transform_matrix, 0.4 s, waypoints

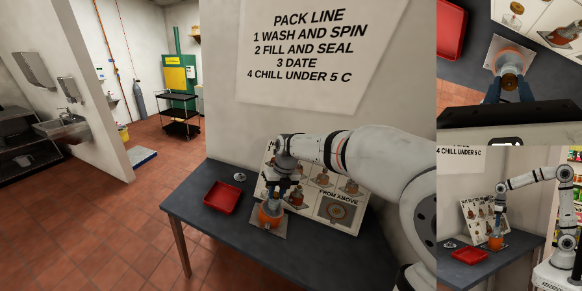R 453 176 158, 0 -1 -100, 48 -88 1, 29. Base. Camera 3 192 609, 76 40 -51, 47 -89 0
matrix: 0.877 0.480 0.004 0.453 0.480 -0.877 -0.006 0.176 0.001 0.007 -1.000 0.158; gripper: 0.029
base: 0.000 0.000 0.000

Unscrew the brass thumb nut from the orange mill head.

matrix: 0.160 0.987 0.007 0.453 0.987 -0.160 0.000 0.176 0.001 0.007 -1.000 0.158; gripper: 0.023
